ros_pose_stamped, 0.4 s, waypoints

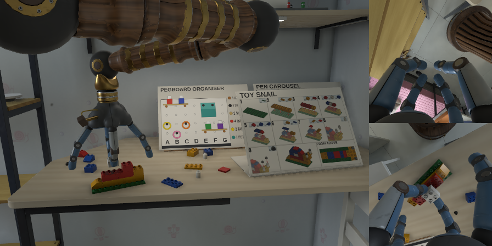R 494 -136 87, 0 0 -100, 85 53 1, 25, tips 0 -22 177, 115 0 177, 0 23 178, -115 0 177. L 386 428 295, 0 0 -100, 0 -100 0, 30, tips 0 25 178, 25 0 178, 0 -25 178, -25 0 178. Camera -227 -487 374, 96 17 -23, 17 -99 -2
right_pose: {position: {x: 0.4944, y: -0.1361, z: 0.0865}, orientation: {x: 0.484, y: 0.875, z: 0.003, w: 0.001}}
right_gripper: {position: 0.0251}
right_thumb: {thumb_x: 0.0000, thumb_y: -0.0218, thumb_z: 0.1774}
right_index: {index_x: 0.1153, index_y: -0.0001, index_z: 0.1767}
right_middle: {middle_x: -0.0003, middle_y: 0.0229, middle_z: 0.1778}
right_ring: {ring_x: -0.1150, ring_y: 0.0004, ring_z: 0.1771}
left_pose: {position: {x: 0.3859, y: 0.4278, z: 0.2952}, orientation: {x: -1.000, y: 0.002, z: -0.001, w: 0.001}}
left_gripper: {position: 0.0296}
left_thumb: {thumb_x: 0.0000, thumb_y: 0.0245, thumb_z: 0.1785}
left_index: {index_x: 0.0247, index_y: 0.0000, index_z: 0.1783}
left_middle: {middle_x: 0.0000, middle_y: -0.0247, middle_z: 0.1783}
left_ring: {ring_x: -0.0247, ring_y: 0.0000, ring_z: 0.1784}

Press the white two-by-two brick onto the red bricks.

right_pose: {position: {x: 0.4934, y: -0.1371, z: 0.0786}, orientation: {x: 0.483, y: 0.875, z: 0.001, w: -0.001}}
right_gripper: {position: 0.0106}
right_thumb: {thumb_x: 0.0000, thumb_y: -0.0023, thumb_z: 0.1656}
right_index: {index_x: 0.1162, index_y: -0.0001, index_z: 0.1766}
right_middle: {middle_x: -0.0002, middle_y: -0.0062, middle_z: 0.1587}
right_ring: {ring_x: -0.1159, ring_y: 0.0004, ring_z: 0.1769}
left_pose: {position: {x: 0.3868, y: 0.4281, z: 0.2946}, orientation: {x: -1.000, y: 0.002, z: -0.001, w: 0.001}}
left_gripper: {position: 0.0299}
left_index: {index_x: 0.0251, index_y: 0.0000, index_z: 0.1785}
left_middle: {middle_x: 0.0000, middle_y: -0.0251, middle_z: 0.1785}
left_ring: {ring_x: -0.0251, ring_y: 0.0000, ring_z: 0.1785}
